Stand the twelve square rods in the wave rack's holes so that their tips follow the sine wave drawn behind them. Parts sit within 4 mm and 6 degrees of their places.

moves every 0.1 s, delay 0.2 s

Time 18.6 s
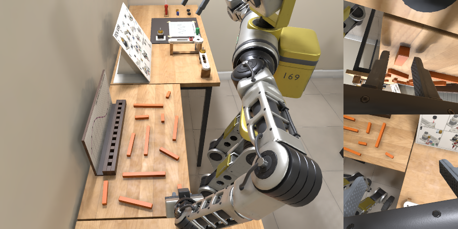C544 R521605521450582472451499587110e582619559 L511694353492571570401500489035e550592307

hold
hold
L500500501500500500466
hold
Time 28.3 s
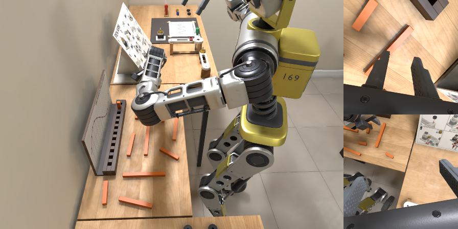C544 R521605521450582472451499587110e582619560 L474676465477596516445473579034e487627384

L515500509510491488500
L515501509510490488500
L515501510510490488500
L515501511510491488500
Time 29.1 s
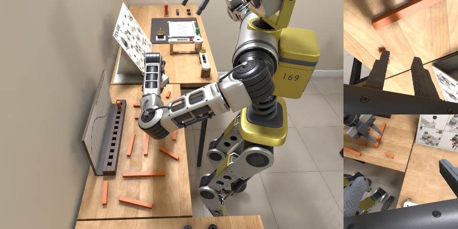C544 R521605521450582472451499587110e582619560 L486677474503591542417479551034e492637379

L513505509510491488500
L512505509510491488500
L512506510510491488500
L510506509509492489500
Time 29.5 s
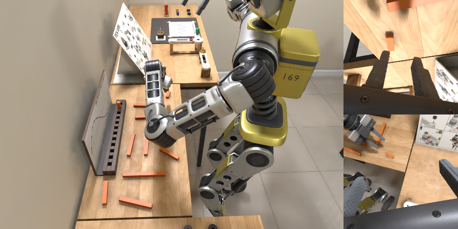C544 R521605521450582472451499587110e582619560 L492679478512582556408488536034e497644376

L508507507507493491500e515515496
L506508505506494493500
L505510504504496495500
L502510502
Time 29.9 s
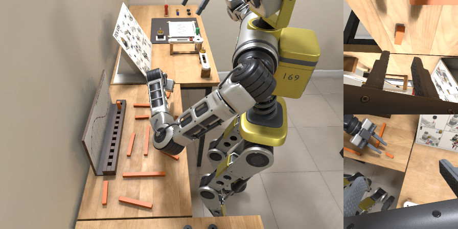C544 R521605521450582472451499587110e582619560 L495682481516573567403498525034e503650374

L502508501501500499500
L502506500
L500504500
hold
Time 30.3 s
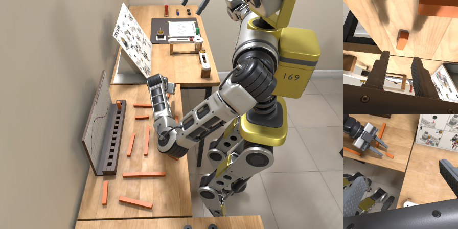C544 R521605521450582472451499587110e582619560 L496686482517571568403500524034e505652374

L500500500
hold
hold
L500505501
L500509502
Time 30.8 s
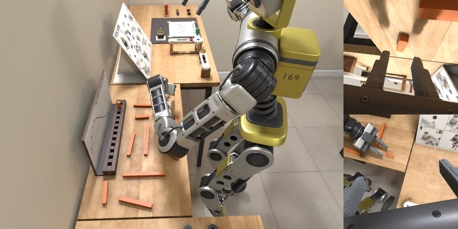C544 R521605521450582472451499587110e582619560 L496686482517571568403500524034e505652374

L501511502
L501511501
L501510501
L501508501
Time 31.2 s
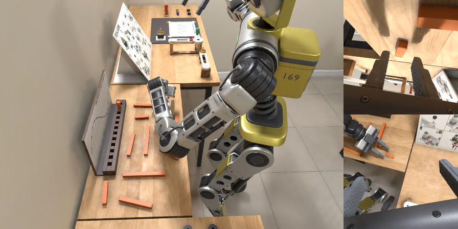C544 R521605521450582472451499587110e582619560 L496691482517571568403500524034e506653375

L501506501
L501504500
L500503500
hold
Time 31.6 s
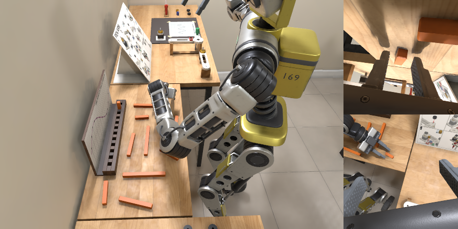C544 R521605521450582472451499587110e582619560 L497693483517571568403500524034e507654375

hold
hold
L500501500
L500503500501500500466
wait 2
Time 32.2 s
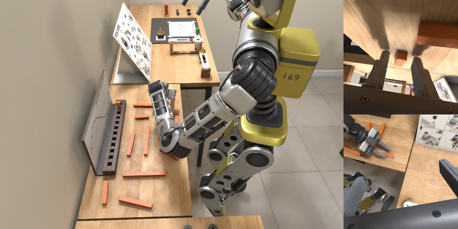C544 R521605521450582472451499587110e582619560 L497694483517571569403500524034e507654375

L500500500
hold
hold
L500491500
L499481499499500501500
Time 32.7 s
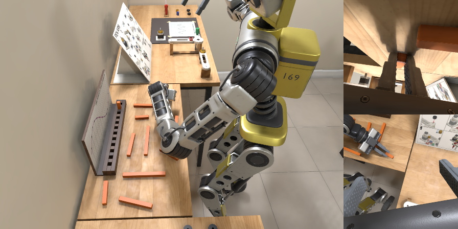C544 R521605521450582472451499587110e582619560 L497694483517570569403500524013e507655375

L497472497498501503500
L496470494496504505500
L494472492493506508500
L492477490491508510500
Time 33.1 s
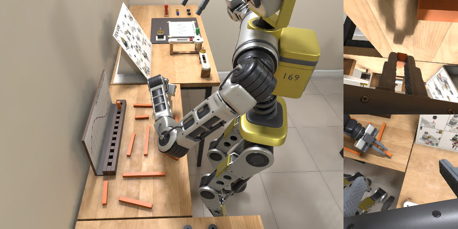C544 R521605521450582472451499587110e582619560 L496684481515573566404496526013e503651375

L490482488490509511500
L488486488490510511500
L487488487490510511500
L487490487490509512500
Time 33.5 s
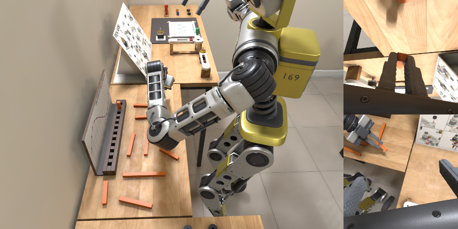C544 R521605521450582472451499587110e582619560 L492675476510584554409486540013e496642376

L487493487491509512500
L486495487491509512500
L485496486490509511500
L484496487490509511500
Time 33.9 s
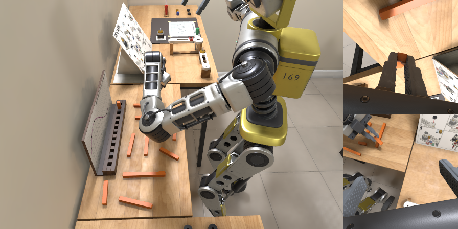C544 R521605521450582472451499587110e582619560 L486672470501592540419477554013e491635378

L484497487490509512500
L484498486490509512500
L483498486490509512500
L483499487490509512500
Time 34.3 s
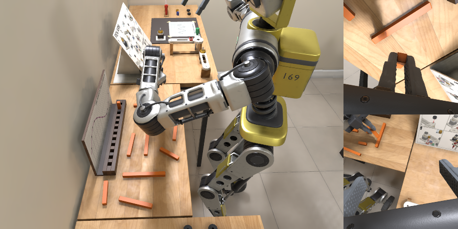C544 R521605521450582472451499587110e582619560 L479671464489596526432474568013e488628379

L483499488491509511500
L482499488491509511500
L482500488490509512500
L482500488490508512500
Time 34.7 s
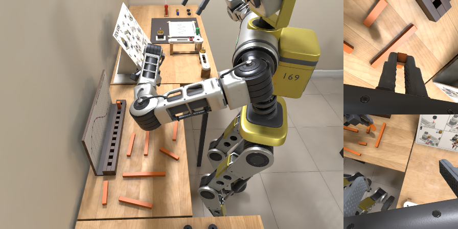C544 R521605521450582472451499587110e582619560 L471670459476596515447474581013e486623379

L482500490491509512500
L481500490491509512500
L481500490490509512500
L480501491490509512500
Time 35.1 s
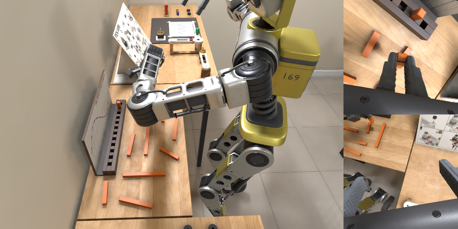C544 R521605521450582472451499587110e582619560 L464670454460591505463478590013e484619379

L481502491490509512500
L482501491491509512500
L482502492491509511500
L483502494491509511500
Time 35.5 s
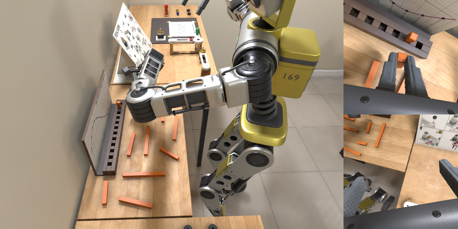C544 R521605521450582472451499587110e582619560 L455671450444583499479487597013e484617379

L485503495491508511500
L487504496493507509500
L488506497495505506500
L488509497497502504500
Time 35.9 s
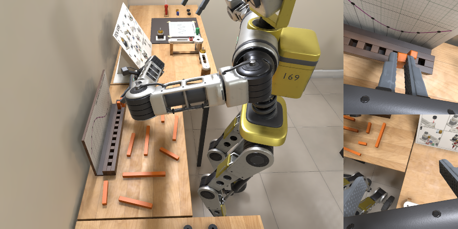C544 R521605521450582472451499587110e582619560 L449672448432573496492498600013e483615379

L492510498499501502500
L496510499
L498507500
L499504500
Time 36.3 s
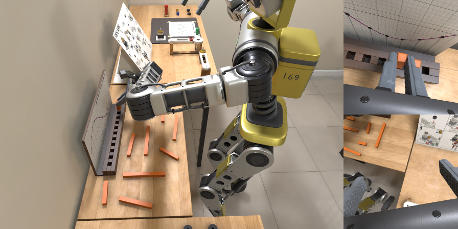C544 R521605521450582472451499587110e582619560 L445676447429571496495500600013e484617380

L500502500
hold
hold
hold
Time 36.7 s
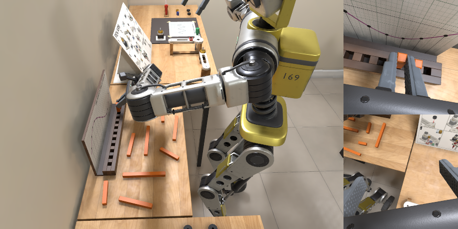C544 R521605521450582472451499587110e582619560 L445678447429571496495500600013e484617380

L499502501
L498503501499501499500
L499504501
L500504500500500500500
L500504500
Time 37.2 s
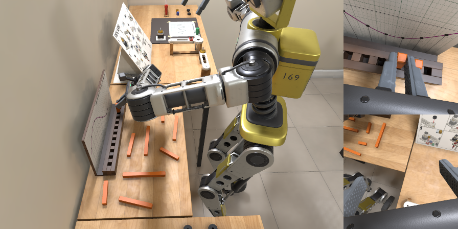C544 R521605521450582472451499587110e582619560 L444679447430571496495501600013e484618380

L500503500
L501504500
L501506500
L500506500
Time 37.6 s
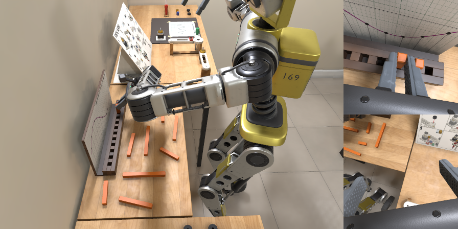C544 R521605521450582472451499587110e582619560 L444680447430571496495501600013e484618380

L500506500
L500506500
L500507500
L500506500
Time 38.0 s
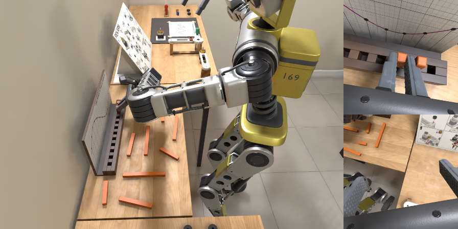C544 R521605521450582472451499587110e582619560 L444683447430571496495501600013e484620381

L500505500
L500504500
L500503500
hold
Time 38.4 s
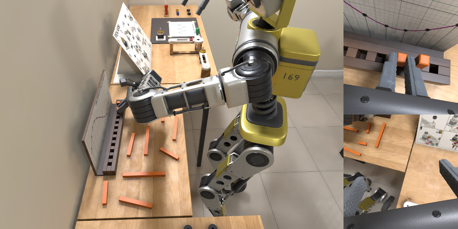C544 R521605521450582472451499587110e582619560 L444685447430571496495501600013e485621381

hold
hold
L500500500500500500514
L500500500500500500508
hold
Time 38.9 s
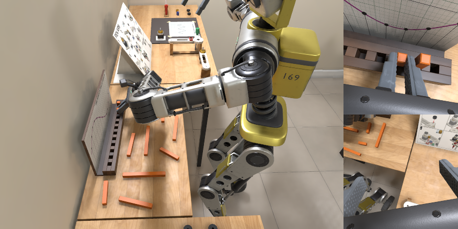C544 R521605521450582472451499587110e582619560 L444686447430571496495501600017e485621381

hold
hold
hold
L504496500e501502497
L509492500
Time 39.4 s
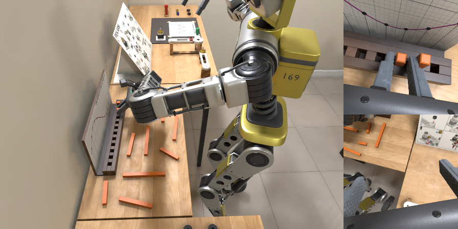C544 R521605521450582472451499587110e582619560 L444686447430571496495501600021e485621381

L514487499
L517484499501499499513
L518486499505495496500
L517490499509491492500
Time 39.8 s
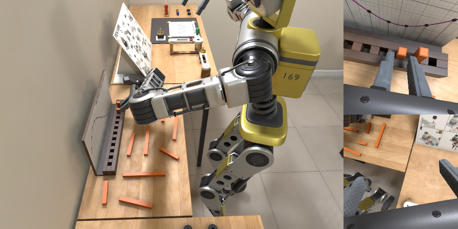C544 R521605521450582472451499587110e582619559 L450681447430572496495500600028e485620380

L516494498511489490500
L515496498511489490500
L515496498511489490500
L514496499511489490500
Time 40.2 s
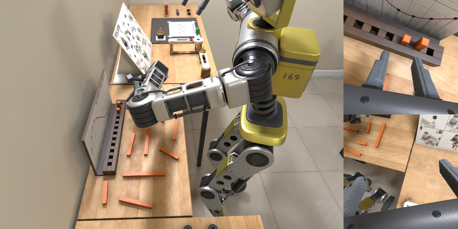C544 R521605521450582472451499587110e582619559 L457677446441580498479487597034e485621376

L515498499511490490500
L515499498511490490500
L514498498511489490500
L513499498511489490500
